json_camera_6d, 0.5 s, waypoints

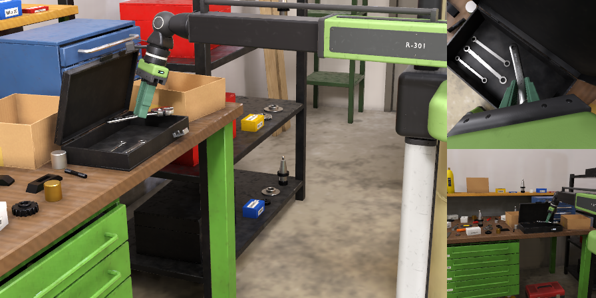R -236 -105 1981, -29 94 16, -48 -29 83, 21. Camera 606, -3 -95 -32
{"arm": {"position": [-0.236, -0.105, 1.981], "rotation": [-0.829, -0.161, -0.535, -0.478, -0.291, 0.829], "gripper": 0.021}}

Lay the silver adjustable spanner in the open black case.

{"arm": {"position": [-0.234, -0.052, 1.999], "rotation": [-0.829, -0.160, -0.535, -0.478, -0.291, 0.828], "gripper": 0.000}}
